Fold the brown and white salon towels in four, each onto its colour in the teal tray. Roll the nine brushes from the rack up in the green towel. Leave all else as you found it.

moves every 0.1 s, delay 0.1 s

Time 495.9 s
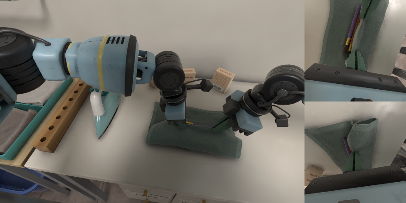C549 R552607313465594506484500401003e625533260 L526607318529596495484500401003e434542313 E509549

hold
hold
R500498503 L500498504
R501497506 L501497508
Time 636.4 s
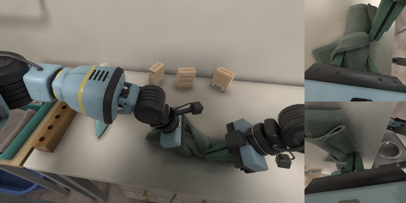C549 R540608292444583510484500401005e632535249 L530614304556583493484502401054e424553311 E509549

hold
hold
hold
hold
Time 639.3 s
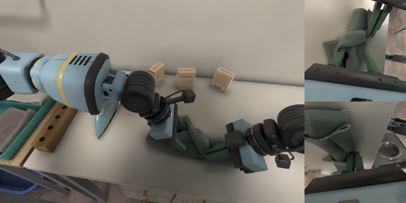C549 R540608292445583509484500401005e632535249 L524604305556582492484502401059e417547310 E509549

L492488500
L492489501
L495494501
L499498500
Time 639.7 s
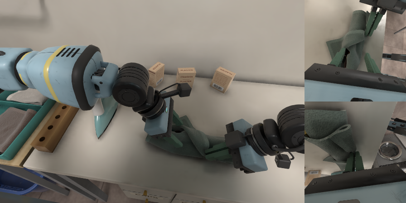C549 R540608292445583509484500401005e632535249 L521600305556582492484502401059e413545310 E509549

hold
hold
L501500508501507502496
L501499516501514504491
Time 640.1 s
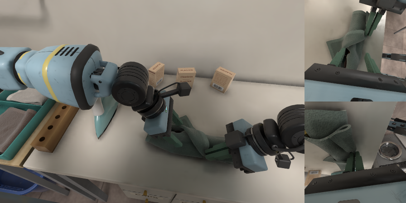C549 R540608292445583509484500401005e632535249 L520599305556583492482502402059e413544310 E509549

L502500518501516504500
L503500516501516504495
R500500500 L503500515501516504500
L502500515501516504495
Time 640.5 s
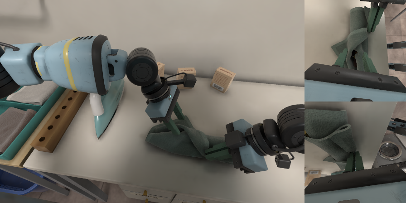C549 R540608292445583509484500401005e632535249 L522599313547586481459502409045e419546311 E509549

L502500514501517504500e521499503
L503501513501517504496e523497503
L505501512502516503500
L506503512503515503500
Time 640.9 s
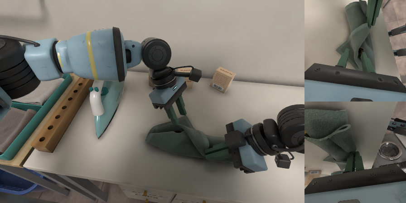C549 R540608292445583509484500401005e632535249 L523599319536589471438500422036e428546312 E509549

L508504513504515503500
L510507512504515503495
L511509511504515503500
L510510509504515503497
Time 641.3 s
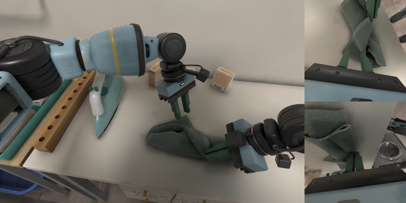C549 R540608292445583509484500401005e632535249 L526601324525592469421500438031e440547312 E509549

L507510507504515503500
L504509505503513502500
L502509503502508501500
L500510501501503501500e505501499
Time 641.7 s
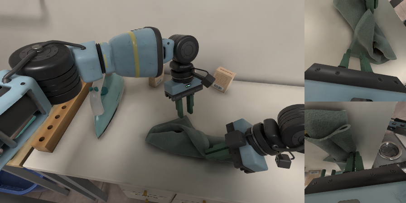C549 R540608292445583509484500401005e632535249 L529605327516594469410500456028e451548311 E509549

L500511500e502501499
L500511500
L500512500
L500512500
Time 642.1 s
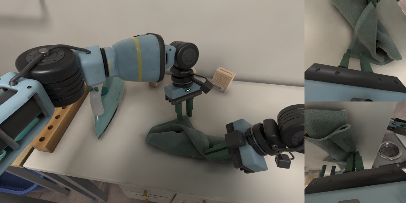C549 R540608293445583509484500401005e632535249 L529610327514594469410500457028e452550311 E509549

hold
L500502500
L500500500
hold
hold
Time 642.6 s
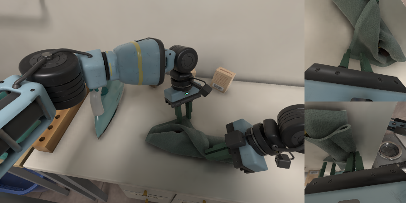C549 R540608292445583509484500401005e632535249 L529613327514594469410500457028e452552310 E509549

L499502501
L499504501
L499505501
L500504500
L500504500
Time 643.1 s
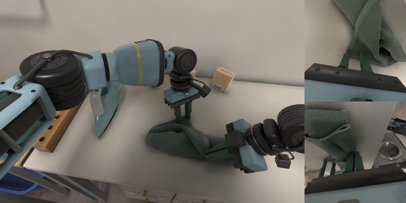C549 R540608292445583509484500401005e632535249 L529614327514594469410500457028e452552310 E509549

L500504500
L500503500
L500503500500500500496
hold
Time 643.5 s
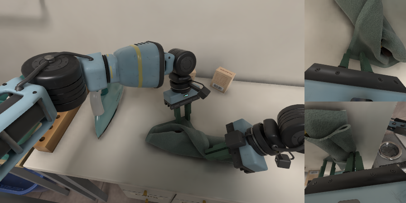C549 R540608293445583509484500401005e632535249 L529616327514594469410500457028e452553310 E509549

L499502499500500500496
L498502499
L498502499500500500497
L498502499
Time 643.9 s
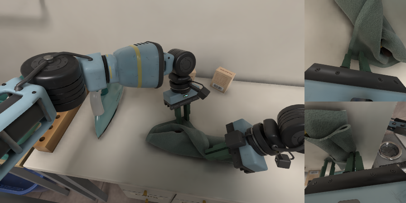C549 R540608293445583509484500401005e632535249 L529616327515594469410500457022e452553310 E509549

L498502499500500500497
L498502499
L498502499500500501497
L498502498
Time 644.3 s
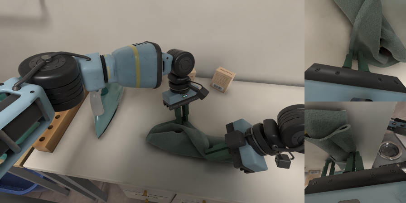C549 R540608293445583509484500401005e632535249 L528616327515594470410501457016e451553311 E509549

L498502498499500500497
L498502499
L498502499
hold
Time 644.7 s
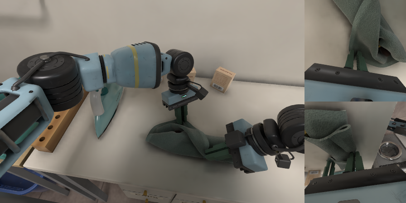C549 R540608293445583509484500401005e632535249 L528616326515594469410500457010e450553311 E509549

L498502499500500501497
L498502499500500501497
hold
hold
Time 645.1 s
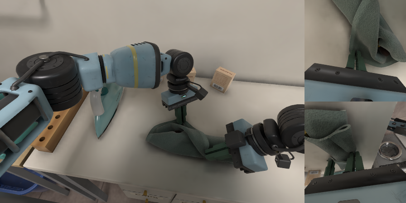C549 R540608293445583509484500401005e632535249 L527616326515594469410500457006e450553311 E509549

L499502499500500500495
L498502499
hold
hold
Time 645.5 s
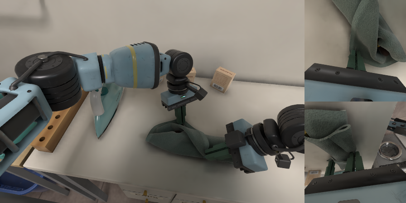C549 R540608293445583509484500401005e632535249 L527616326515594469410500457003e449553311 E509549

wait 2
L499498499
L498495498
L498491498
L498489498
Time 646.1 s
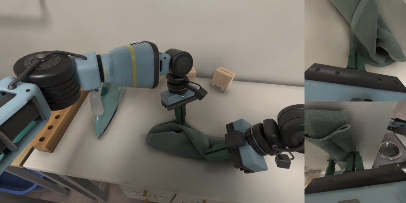C549 R540608292445583509484500401005e632535249 L526615326515594469410500456003e448553311 E509549

L498487498500497500500
L496486499500494500500e491489502
L494485499500493500500e488488502
L493484498499492500500e486489502
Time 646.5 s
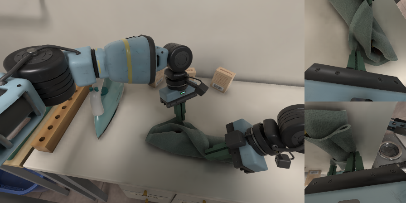C549 R540608293445583509484500401005e632535249 L525609325516594470412500453003e445550312 E509549

L492484497499491500500
L491483496500490500500
L489482495500489500500
L488482493500489500500
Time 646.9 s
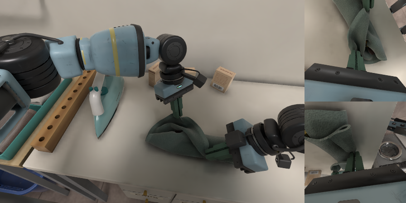C549 R540608292445583509484500401005e632535249 L522602324520594472419500442003e438544312 E509549

L487483492500489500500
L487485491499489500500
L488487491499489500500
L489489490500489500500
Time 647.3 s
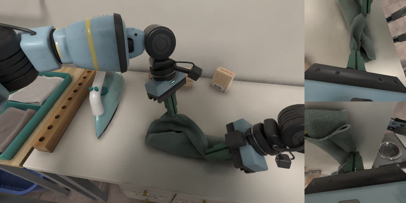C549 R540608292445583509484500401005e632535249 L516595320524594476430500429003e429540312 E509549

L489490488500489500500e481488496
L489491487500489500500
L489492487500488500500
L490494487499489500500
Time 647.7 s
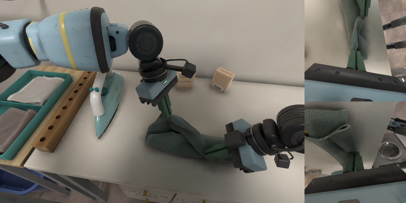C549 R540609293445583510484500401005e632535250 L511591316528594481442500418003e420537311 E509549

L494495492499494500500
L498499497
hold
hold
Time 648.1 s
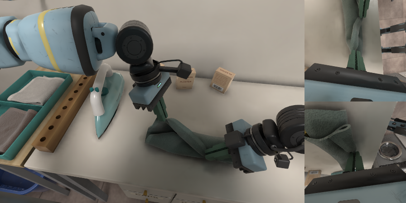C549 R540609293445583509484500401005e632535250 L508589312530594483451500413003e416535310 E509549

hold
L500500500500499500500
hold
hold
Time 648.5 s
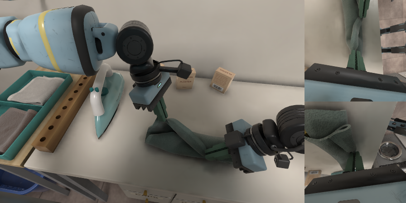C549 R540609293445583509484500401005e632535250 L509589312530594483451499413003e416535310 E509549

hold
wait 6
L497500494500496500500
L494500487500492500500
L493501485501491500500
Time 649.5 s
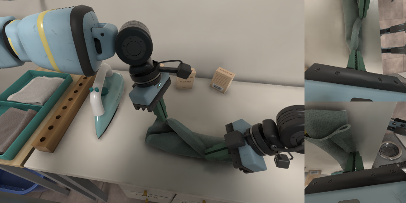C549 R540609293445583509484500401005e632535250 L508589311530594483453499412003e415535309 E509549

L493502486500491500500
L494502488499491500500e491494497
L494503488499492500500
L493504489500492500500
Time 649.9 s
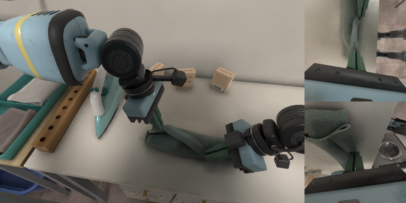C549 R540608293445583509484500401005e632535249 L505589305532594488465500406003e411532308 E509549

L493505490500493500500
L494509490500494500500
L494510490500493500500
L495511492500493500500
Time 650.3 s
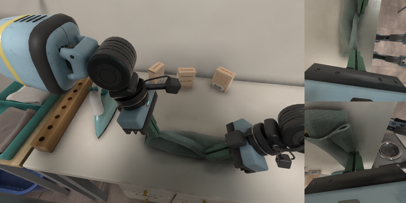C549 R540608292445583509484500401005e632535249 L502592300533594491475500403003e407532306 E509549

L495511495500494501500
L495511498500496501500
L496511500
L496512500
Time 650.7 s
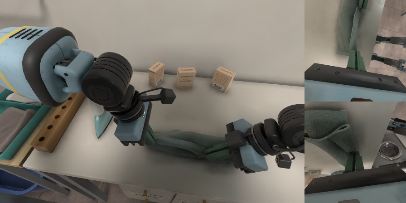C549 R540608292445583509484500401005e632535249 L500596298533594494484500401003e405533306 E509549

L497512500
L497511500
L497511501e497503499
L498512501e499503500
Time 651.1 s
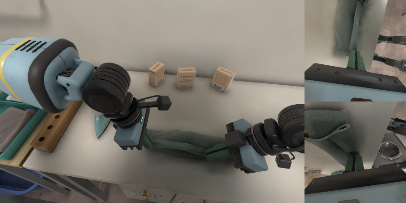C549 R540608292445583509484500401005e632535249 L499601298533594494484500401003e404536306 E509549

L499512502
L499513502
L499509504
L499507502
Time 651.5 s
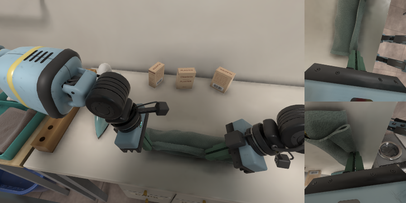C549 R540608293445583509484500401005e632535249 L498607299533594494484500401003e404539306 E509549

hold
hold
hold
hold
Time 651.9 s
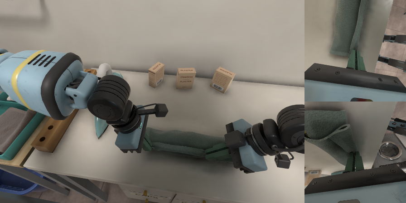C549 R540608293445583509484500401005e632535250 L498609299533594494484500401003e404540306 E509549

R500502499501500500500 L500502499502500499500
R500503498502500500500 L499503498503500499500
R499503497502500500500 L499503498504499499500
R499503497502500500500 L500503498505499499500
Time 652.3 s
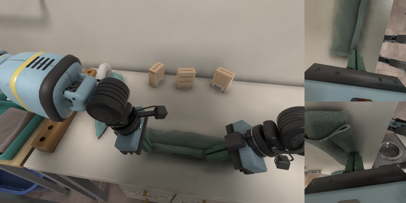C549 R540609292445583511484502401005e632535249 L498610299534594496484502401003e404541306 E509549

R500503497502500500500 L500503498505500499500
R500502497502500500503 L500502498504500500514
R499501497 L499502498502500500505
R499501497501500499506 L499501497501500500500
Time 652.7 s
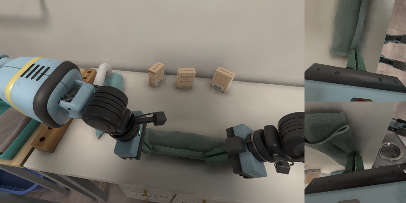C549 R540610291445582513484505401006e633536248 L498611298535594503484509402011e404541306 E509549

L499501497
R500501498500500500506 L500500497500500500512
R500501497 L500501497
R500501496 L500501497
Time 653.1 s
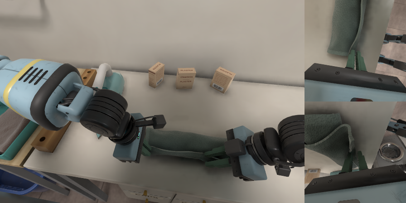C549 R540610290445582514484506402018e633536248 L497611297535594504484510402008e404541306 E509549

R499501495498500500500 L499501496
R499502494497500500500 L499501494499500500500
R499502493497500501500 L499502493498500500500
R499503492497500501500 L499502492498500500500
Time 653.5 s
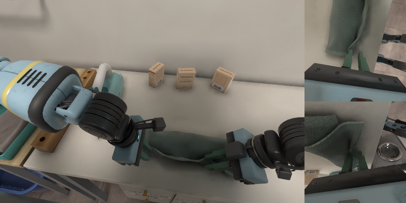C549 R539611288445583512484503401018e633536248 L497611295535594503484509402018e404542306 E509549

R499502493497500500500 L499503492498500501500
R499502493496500500500 L499503493498500501500
R499501495496500501500 L499502494e501498501
R499501496497500501500e500498501 L499501496498500500500
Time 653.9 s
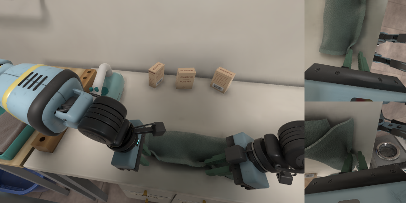C549 R539612284444583508484498401018e633537248 L496613292534594500484506402018e404543306 E509549

R500498498498500500500 L500498497498500500500
R501495499498500500500 L499495498498500500500
R502491500498500500500 L499491498498500500500
R503487500498500500500 L499487499498500500500
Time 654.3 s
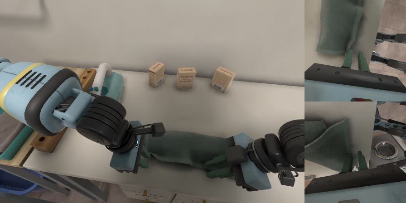C549 R539611283444582505483494402018e633536247 L496611290534594498484503401018e404541306 E509549

R504485500497500501500 L499485499498500501500
R504485500 L499485499498500501500
R502490500 L500490500
L500496500499500500500
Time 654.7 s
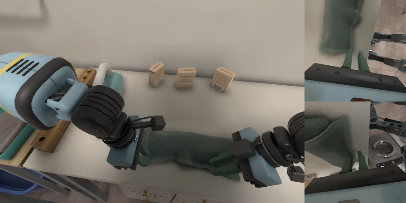C549 R541605283443582502483491402018e634534244 L496605289534594495484501401018e403538306 E509549

L500500500
R500500500
R501499501500500500521 L501500501500500500521
R505496507501500500500 L510495505500500498500
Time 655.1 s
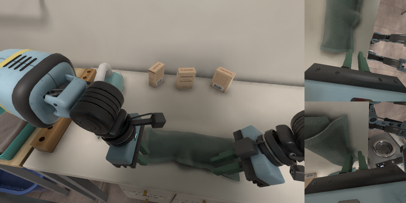C549 R541604283443582502483491402018e634534244 L496604289534594494484500401018e403538305 E509549

R509493513502500499533 L520491509500500496536
R510493516503500499500 L525491512499500495500
R509495516503500500523 L526493512499500496523e516499506
R507498517503500500500 L527497514499500496500e519500506
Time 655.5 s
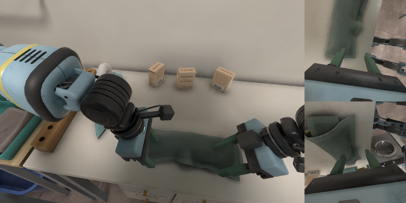C549 R544601288444583504484494402060e635534243 L503601293538592494484500401059e406538307 E509549

R506501518503500500516 L528501516500500495517
R505504518502500499500 L528504517499500495500
R504504517502500499516 L528503518500500495517
R503504514502500500500 L525504514500500495500
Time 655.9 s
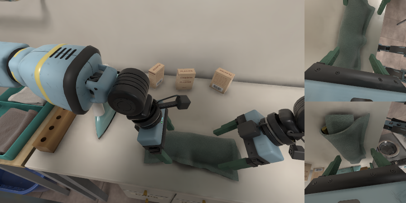C549 R547603296444582507484497401091e634535245 L515603300544590492484499401091e415541310 E509549

R502505510502500500500 L520505509500500496500
R500506505 L514506504
R498507501 L510507500500500499500
R496509500 L508510499
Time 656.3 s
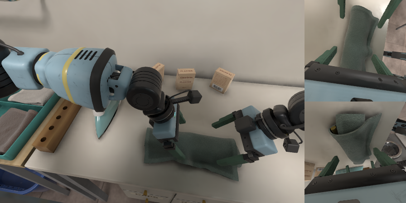C549 R547605300444582509484500401106e633536247 L524605304548587492483500401106e421545311 E509549

R495511500 L507512498e508504502
R493513501e495502509 L506513499e507504502
R491515501 L505513500e505507501
R489515502501500500500 L503515500e504508500
